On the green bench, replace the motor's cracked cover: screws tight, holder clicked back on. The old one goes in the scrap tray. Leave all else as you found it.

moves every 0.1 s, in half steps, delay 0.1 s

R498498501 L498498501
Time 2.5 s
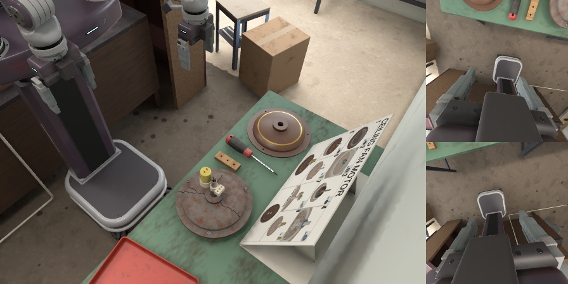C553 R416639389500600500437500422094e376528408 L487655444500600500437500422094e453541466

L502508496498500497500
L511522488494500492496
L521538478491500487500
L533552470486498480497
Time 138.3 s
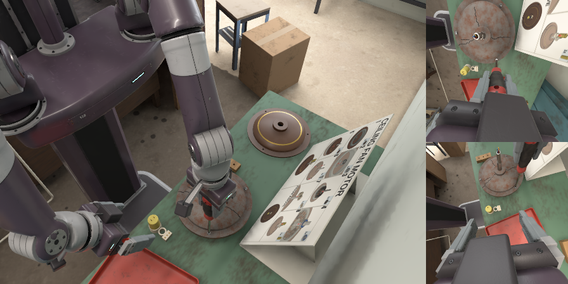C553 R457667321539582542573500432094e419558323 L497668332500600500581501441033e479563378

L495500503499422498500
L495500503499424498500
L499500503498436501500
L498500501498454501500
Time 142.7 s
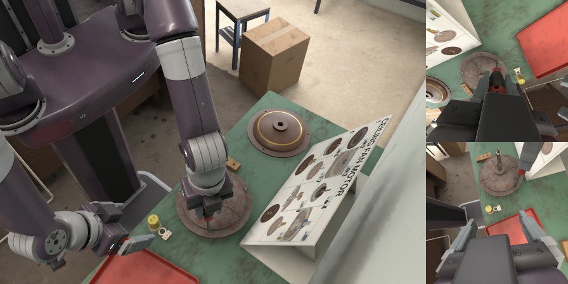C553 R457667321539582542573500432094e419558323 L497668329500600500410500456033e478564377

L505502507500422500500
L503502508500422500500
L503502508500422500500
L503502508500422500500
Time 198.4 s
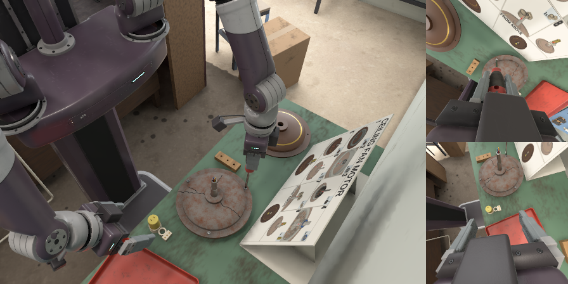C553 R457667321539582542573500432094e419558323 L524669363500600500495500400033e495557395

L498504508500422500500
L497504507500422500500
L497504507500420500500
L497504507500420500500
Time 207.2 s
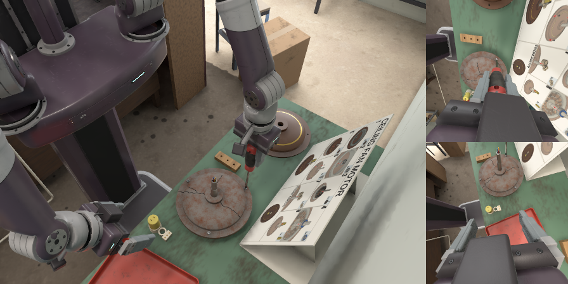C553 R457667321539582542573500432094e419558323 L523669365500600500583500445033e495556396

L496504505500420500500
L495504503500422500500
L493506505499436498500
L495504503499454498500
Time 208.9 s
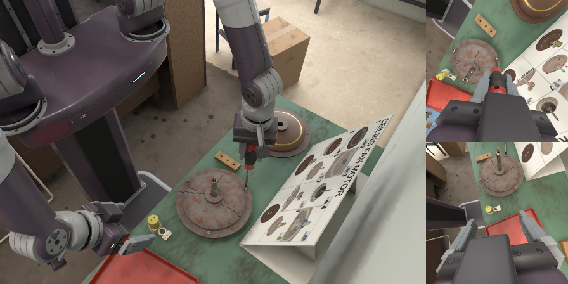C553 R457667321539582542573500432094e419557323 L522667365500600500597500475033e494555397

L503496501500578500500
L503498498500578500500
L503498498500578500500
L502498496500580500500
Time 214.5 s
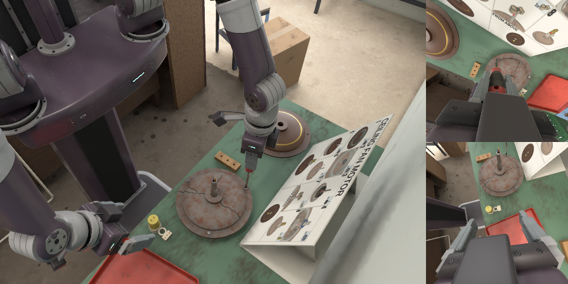C553 R457667321539582542573500432094e419558323 L524669363500600500480500402033e495556395

L499502506500420500500
L497502507500422500500
L497502507500422500500
L497502507500422500500
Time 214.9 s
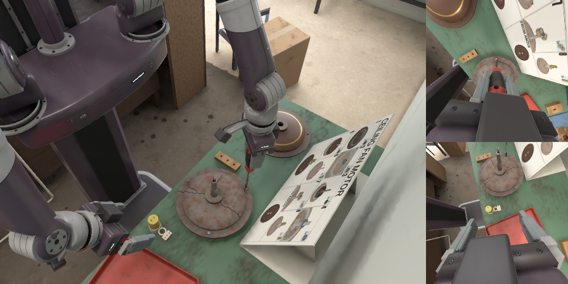C553 R457667321539582542573500432094e419558323 L524669364500600499536499407033e495556396

L496502505500422500500
L496502505500422500500
L496502505500420500500
L496502505500420500500
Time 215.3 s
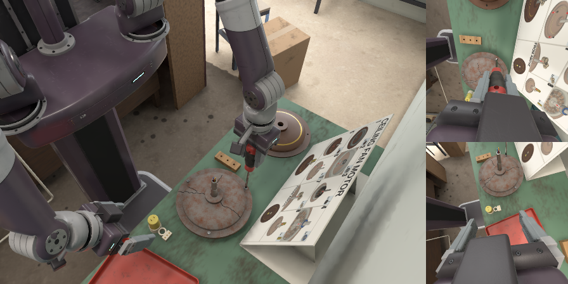C553 R457667321539582542573500432094e419558323 L523669365500600500581500441033e494556396

L495502503500424500500
L497502502500438500500
L497502502500454500500
L498498501500476500500
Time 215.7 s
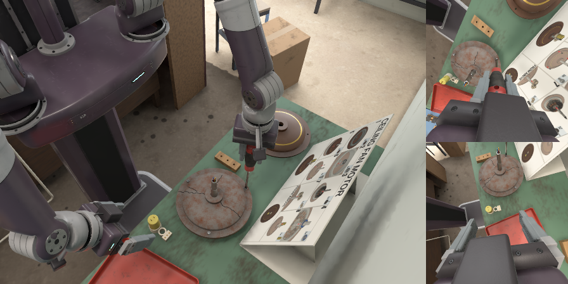C553 R457667321539582542573500432094e419558323 L523669365500600500599500487033e494556396

L496494505499492498500
L498490504
L498488504
hold
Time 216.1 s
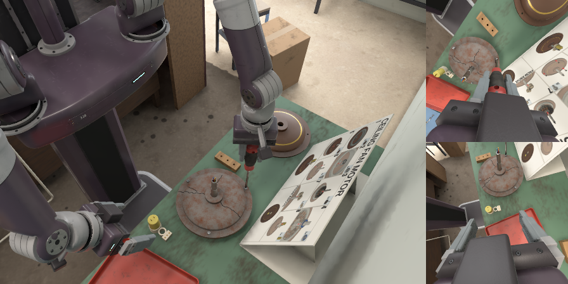C553 R457667321539582542573500432094e419557323 L522667365501600500600499494033e493554397

hold
hold
L500498500500516500500
L500498500500536500500
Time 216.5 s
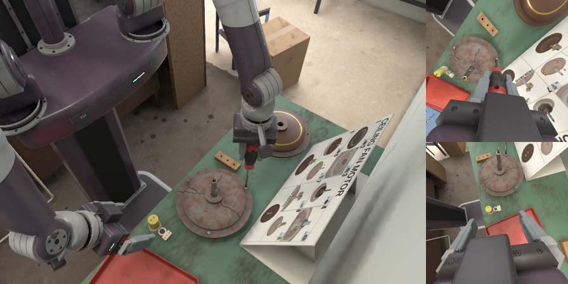C553 R457667321539582542573500432094e419557323 L522667365501600500600499493033e493554397

L501498502500556500500
L501496502500570500500
L503496501500576500500
L504498499500578500500
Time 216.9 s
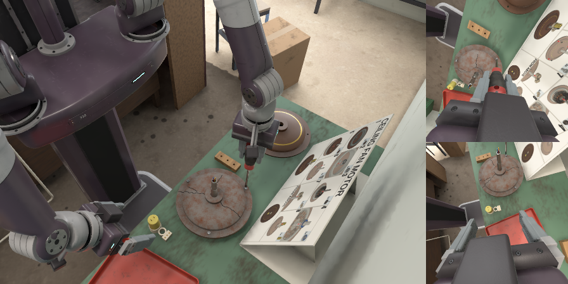C553 R457667321539582542573500432094e419557323 L523667365500600500587500451033e494554397

L503498498500580500500
L503498498500580500500
L502498499500578500500
L501498497500578500500
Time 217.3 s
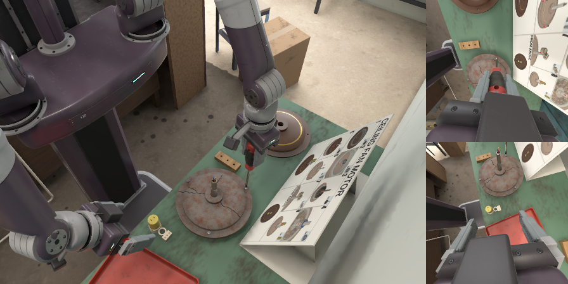C553 R457667321539582542573500432094e419557323 L524667364500600500545500411033e494555396

L499498498500580500500
L499498498500580500500
L499498498500578500500
L498498497500578500500
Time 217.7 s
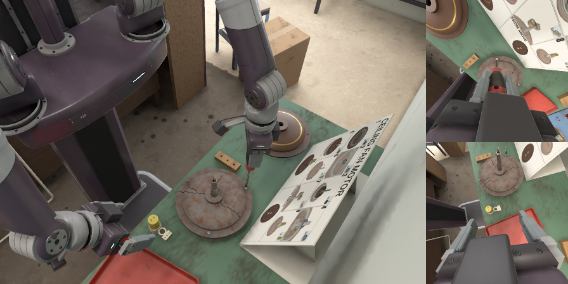C553 R457667321539582542573500432094e419557323 L524667363500600500488500401033e494555396

L496498498500580500500
L494498499500580500500
L496498501500580500500
L496500501500578500500
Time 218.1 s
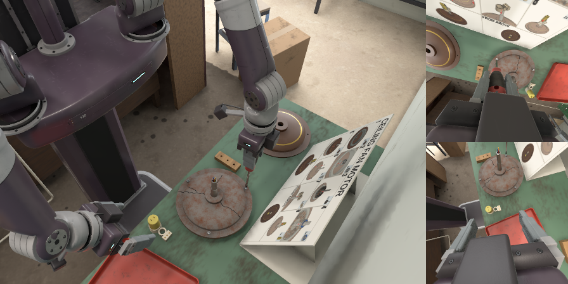C553 R457667321539582542573500432094e419557323 L523667362500600500435500424033e494555395

L497500499500578500500
L497498499500580500500
L496496501500580500500
L494496502500578500500
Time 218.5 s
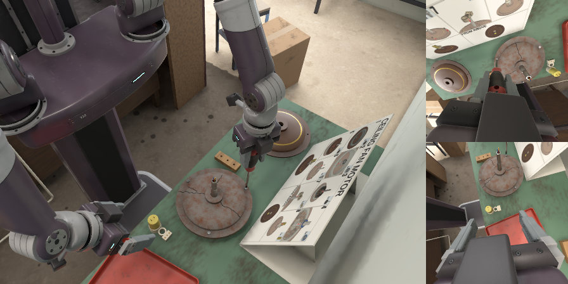C553 R457667321539582542573500432094e419557323 L523667362500600500404500473033e494555395

L494498502500578500500
L495498503500580500500
L495498503500580500500
L492498506499580498500
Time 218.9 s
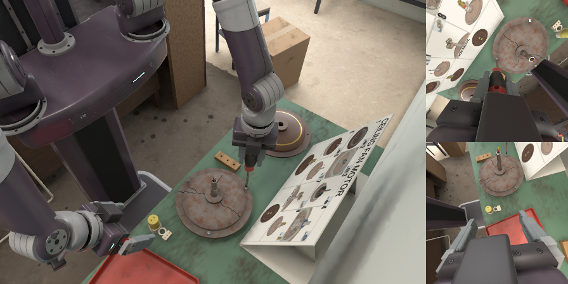C553 R457667321539582542573500432094e419557323 L522667362500600500405500531033e493555395

L493498507499580498500
L496496505500578500500
L499496506500578500500
L499498506500580500500
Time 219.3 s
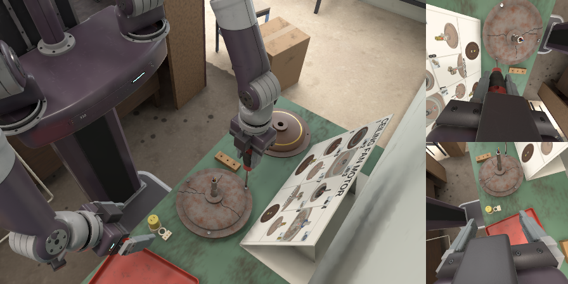C553 R457667321539582542573500432094e419557323 L521667363500600500438500578033e493555395

L499500506500580500500
L499498506500576500500
L496498505499562498500
L496498505499546498500
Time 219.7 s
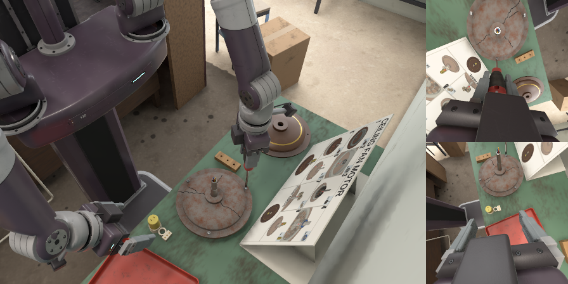C553 R457667321539582542573500432094e419557323 L521667364500600500490500600033e492554396

L498502504500524500500
L499506503
L498508501500502500500
L498506501500498500500
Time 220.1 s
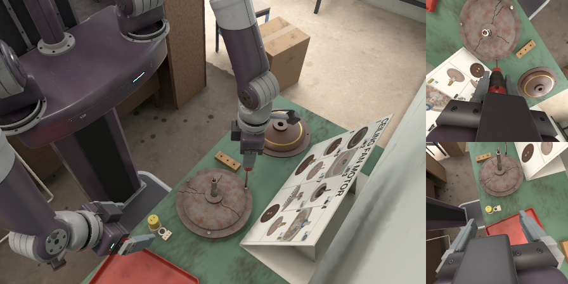C553 R457667321539582542573500432094e419557323 L520668364500600500506500600033e493555395

L498502501500484500500
L500500500500466500500
L500500500500446500500
L503500501498430501500
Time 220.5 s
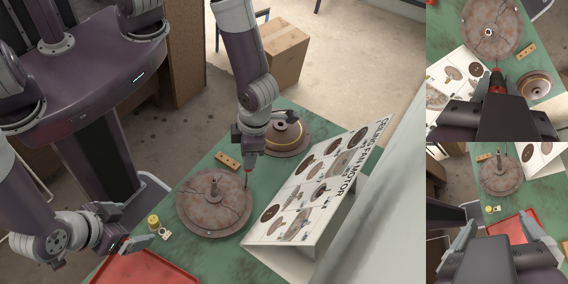C553 R457667321539582542573500432094e419558323 L520669363500600500489500599033e493556395

L503500501498424501500
L502500499500424500500
L499500496502422499500
L502500499500422500500
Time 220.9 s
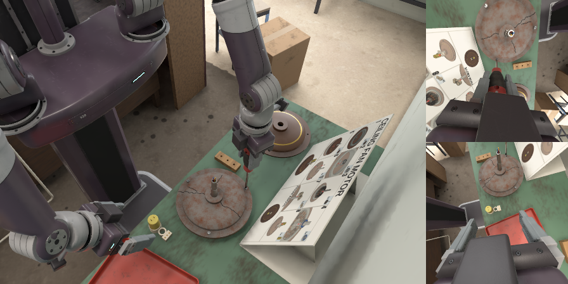C553 R457667321539582542573500432094e419558323 L521668363500600500438500578033e493556395

L499500498499424498500
L500500500499422498500
L502500499500422500500
L504500502498424501500
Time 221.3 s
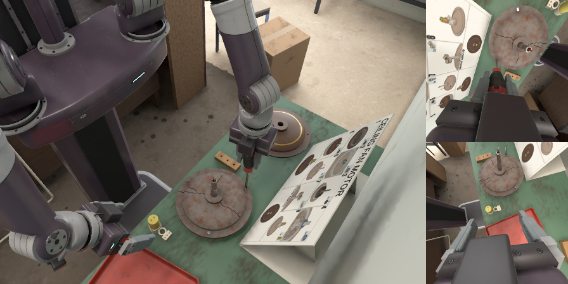C553 R457667321539582542573500432094e419558323 L521669362501600500405500532033e493556394

L507500503498424501500
L506502501500422500500
L504502502500422500500
L502502503499422498500
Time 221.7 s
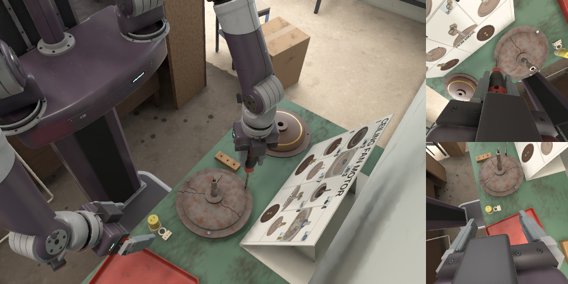C553 R457667321539582542573500432094e419558323 L522669362500600500403500475033e494557394

L502502503499422498500
L504502502500424500500
L505502507498424501500
L503502508497422499500
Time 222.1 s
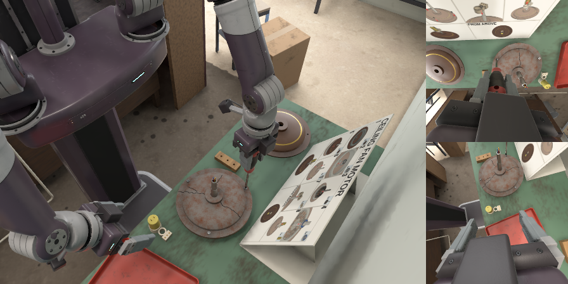C553 R457667321539582542573500432094e419558323 L523669362500600500432500427033e495557395

L500500507499422498500
L502500506500422500500
L501500504500422500500
L502500506500422500500
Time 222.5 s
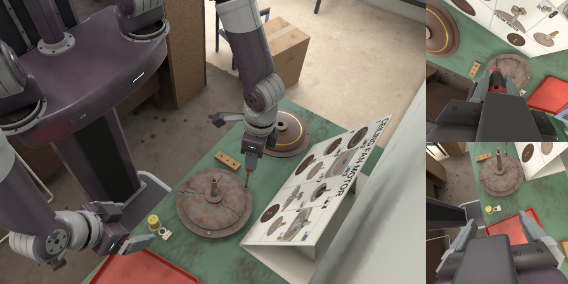C553 R457667321539582542573500432094e419558323 L524669363500600499483499401033e495556395

L500500507500424500500
L499500506500424500500
L497500507500422500500
L497500507500422500500
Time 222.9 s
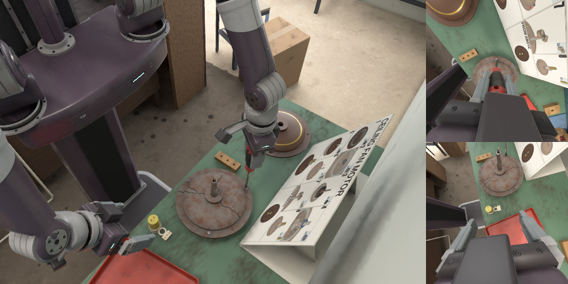C553 R457667321539582542573500432094e419558323 L524669364500600500539500408033e495556396

L497500507500422500500
L496500505500424500500
L496500505500424500500
L496500505500426500500
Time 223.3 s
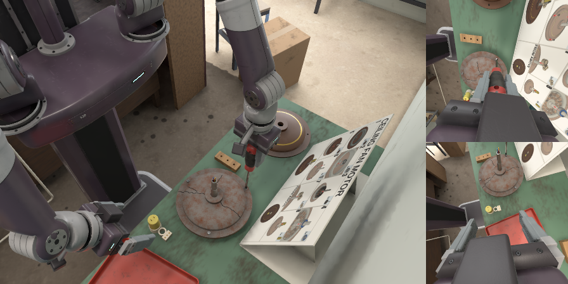C553 R457667321539582542573500432094e419558323 L523669365500600500583500444033e494556396

L496500505500438500500
L497500502500454500500
L497496502500476500500
L499492503
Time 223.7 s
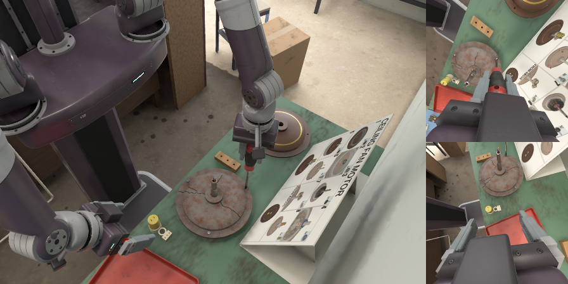C553 R457667321539582542573500432094e419558323 L523669365500600500598500482033e494555396

L499490503
L499490503500500500500
L498492501
hold
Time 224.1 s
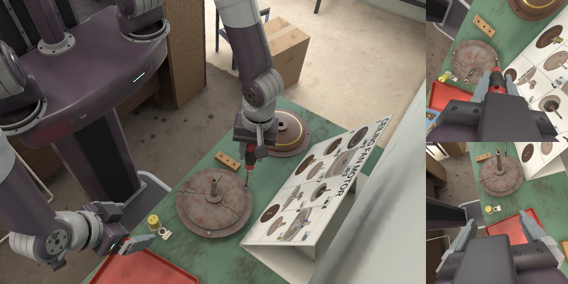C553 R457667321539582542573500432094e419557323 L523667365500600500599500483033e494554397

hold
hold
Re497504507 L501482504500494500500e492496510
L503466508500486500500
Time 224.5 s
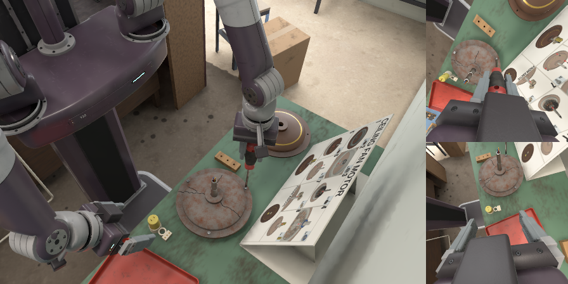C553 R457667321539582542573500432094e418558323 L523666365500600500599500484033e493554398

L506456523500480500500
R499498503498500501496 L512456538500474500500
R508506504497496502500 L519466555500470500500
R516510506492492503492 L525474568500468500500
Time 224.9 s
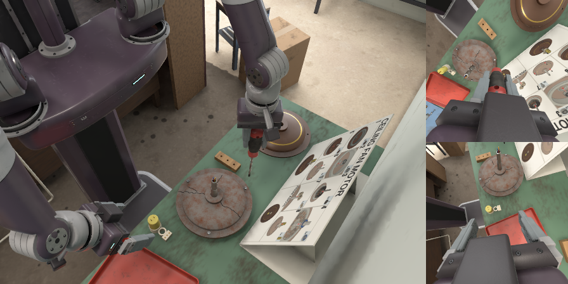C553 R457667321538582542574500433090e419558324 L525657372500600499600500503033e492548405

R527518508487488506500 L529476570501470502500
R534524510483484507492 L526476569503470501500
R538526510481482508500 L521480573502470499500
R538524510481482508492 L516486576502470499500
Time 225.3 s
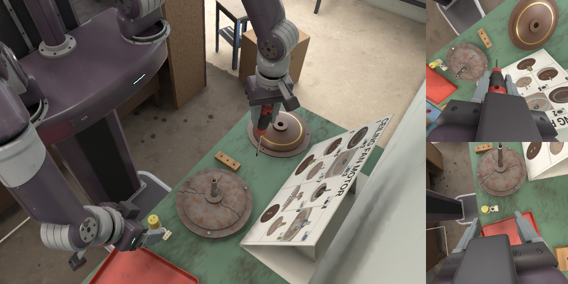C553 R465672322529588536581497442075e427560327 L531653387500600499597500525033e493543414

R537524511481482508500 L514490576502470499500
R537522508481482508493 L518492575503470501500
R539524507481482508500 L519494580501470502500
R539526507481482508492 L514496580500470500500
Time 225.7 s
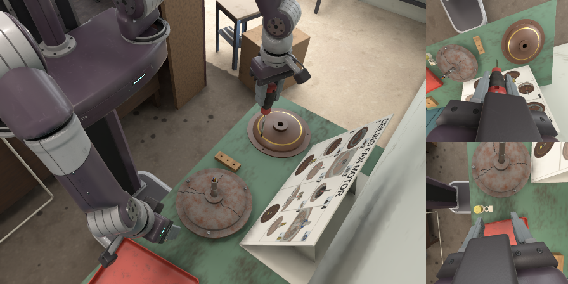C553 R473678324518594528589496454060e436563330 L535651403500600499589501546033e494541422

R537526508480482506500 L513498579502470499500
R536524509480482506492 L515498577502470499500
R536524509483482507500 L515498575503470501500
R537524508483482507493 L516498572503470501500
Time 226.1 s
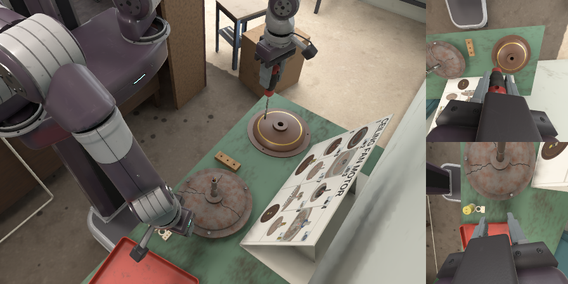C553 R481684326509598517594497467044e446567335 L538651419500600499576501565033e495540430

R539522507481482508500 L513498561502476499500
R537524508481482508492 L509498545502482499500
R533528506483482507500 L503498522
R529532504485484506495
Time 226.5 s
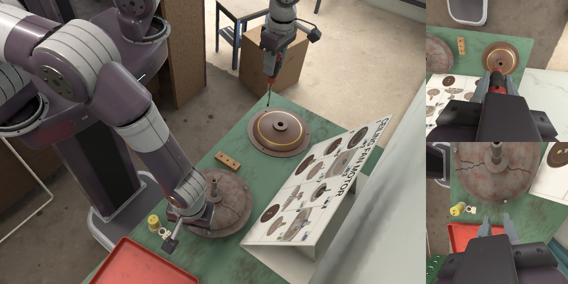C553 R490689328502600505598499481029e455573340 L541651429500600500567500574033e496540435

R525540505490490502500 L498498501500500500500
R522544507
R515542507
R509532503
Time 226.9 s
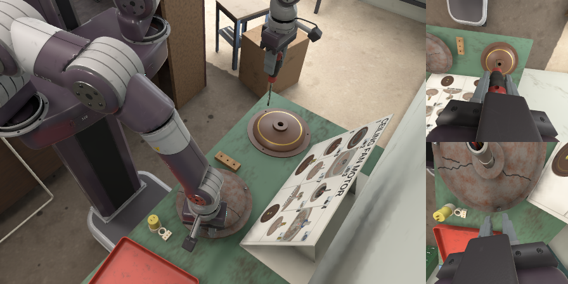C553 R495699329500600500599500485024e460582342 L541651429500600500567500574033e496540435

R504516499
R500504500500500500503
hold
R496498501500500500495
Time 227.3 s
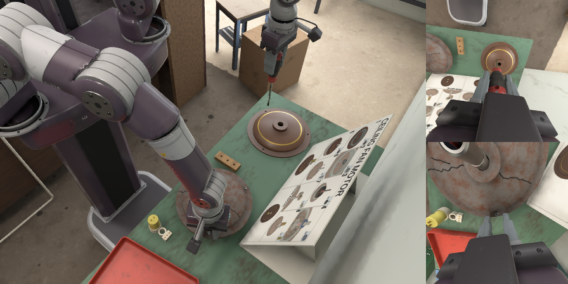C553 R496701329499600500599501485027e461585342 L541651429500600500567500574033e496540435

hold
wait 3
R496498498 L496498498
L493498497
hold
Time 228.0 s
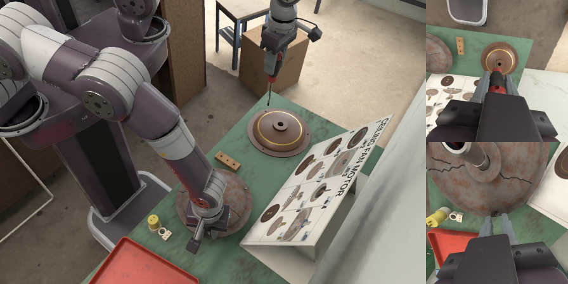C553 R496701329499600500599501485022e461585342 L541651429500600500567500574033e496540435

L496496498
hold
hold
R499506498500500500496
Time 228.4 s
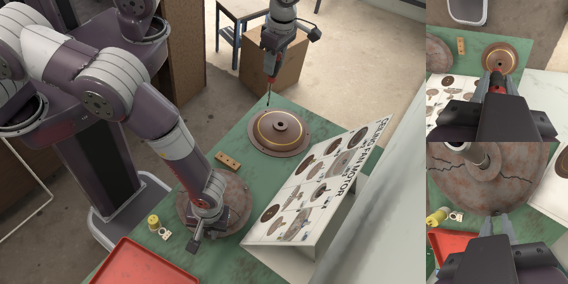C553 R496701329499600500599501485022e461585342 L541651428500600500567500574033e496540435

R499512498
R497514499
R497514499
R497512499
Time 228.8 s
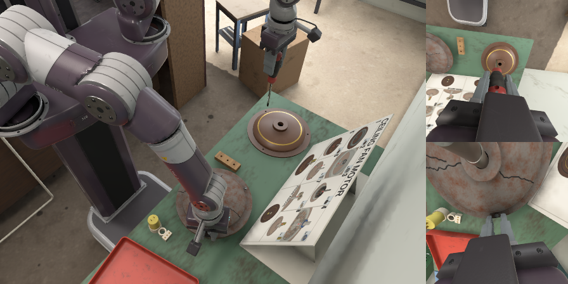C553 R496704329499600500599501485018e461588342 L541651428500600500567500574033e496540435

R499506498
hold
hold
R497498499501500497482
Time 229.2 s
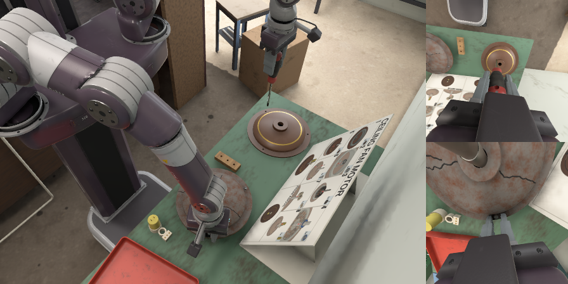C553 R496705328499600500599501485018e461588341 L541651428500600500567500574033e496540435

hold
R496498501500500500500
hold
R498498501
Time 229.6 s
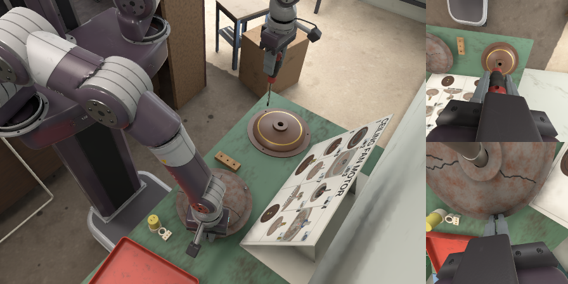C553 R496705328500600500599500485008e461588341 L541651428500600500567500574033e496540435

hold
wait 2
R497494499
R497490499
R497488499
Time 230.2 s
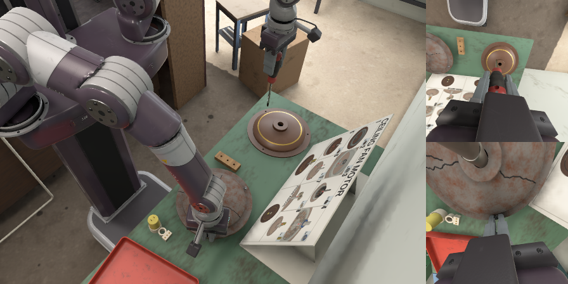C553 R496704328500600500599500485008e461587341 L541651428500600500567500574033e496540435

R496488501
R496486501
R497482499
R497482499
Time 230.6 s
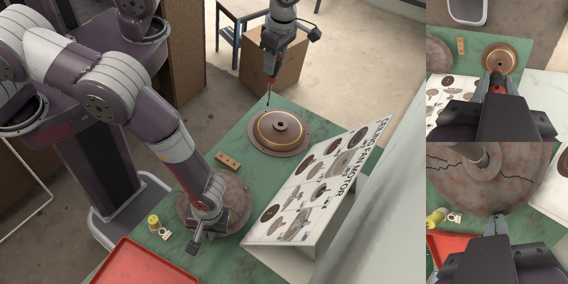C553 R496702328500600500599500485008e461585342 L541651428500600500567500574033e496540435

R497488499
hold
hold
hold
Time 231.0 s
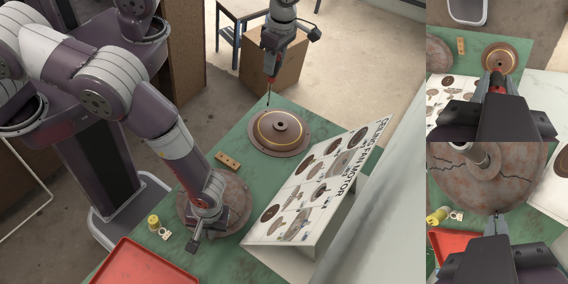C553 R496700328500600500599500485008e460584342 L541651428500600500567500574033e496540435

R492486506500504500500
R481472515500512500500
R463470531500520500500
R445476543500526500500
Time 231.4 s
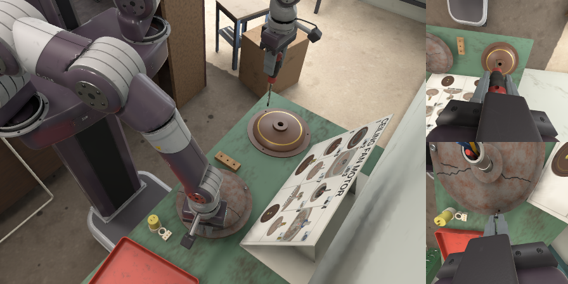C553 R492696332500600500597500477008e458578344 L541651428500600500567500574033e496540435

R436482552500528500500
R435484557501530502500
R443488562501530502500
R455492565501530502500
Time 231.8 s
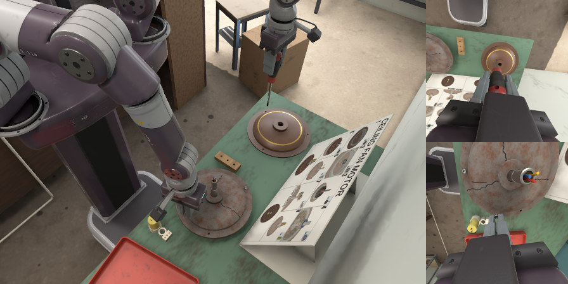C553 R479693344500600499590499457008e454570351 L541651428500600500567500574033e496540435

R470496572501528502500
R486498578503526501500
R498498582503526501500
R507500583502528499500
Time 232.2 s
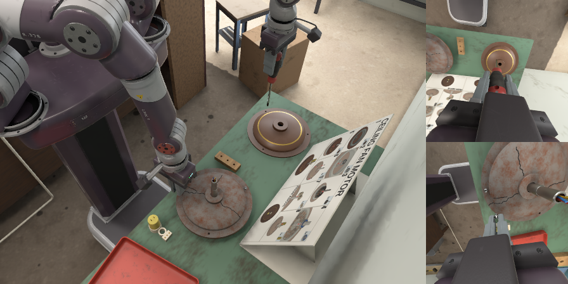C553 R476692360500600500580500439008e454568362 L541651428500600500567500574033e496540435

R519500580502528499500
R532502575503526501500
R547504567503526501500
R557506561502528499500
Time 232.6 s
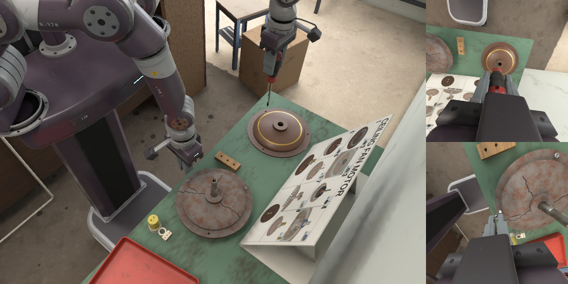C553 R483693375499600500566500425008e457571373 L541651428500600500567500574033e496540435

R563506559502528499500
R563506559502526499500
R564512550502526499500
R562522540501526497500
